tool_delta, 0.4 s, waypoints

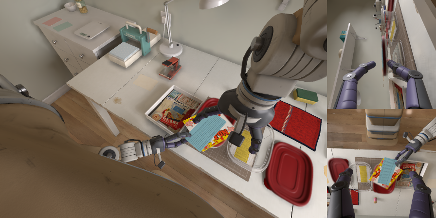R 150 337 150, 0 100 0, -84 0 55, 126, tips 0 -74 146, 0 74 147. L 93 548 224, 97 2 26, -2 100 -1, 26, tips 0 22 146, 0 -21 146. Camera 1388, 0 83 55, 100 0 0

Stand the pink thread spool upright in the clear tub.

R500500500500500500500 L486489351495495500501t500500500i500500500
